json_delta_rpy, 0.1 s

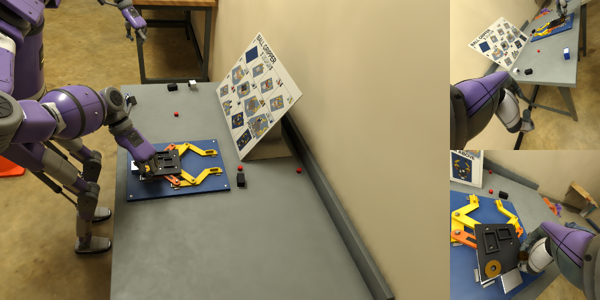R 342 -360 892, -1 0 -100, 68 -73 -1, 19, tips 14 29 124, 24 63 125, 6 63 125, -10 40 61. L 326 311 957, -1 0 -100, -70 72 1, 17, tips 17 -25 107, 17 -69 108, 6 -44 74, -10 -40 66. Base. Camera 384 -973 1575, 22 68 -70, 97 -21 10

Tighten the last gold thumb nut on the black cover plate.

{"right": {"rotation": {"roll": 0.0, "pitch": 0.0, "yaw": -1.7}, "grip": 0.04}}
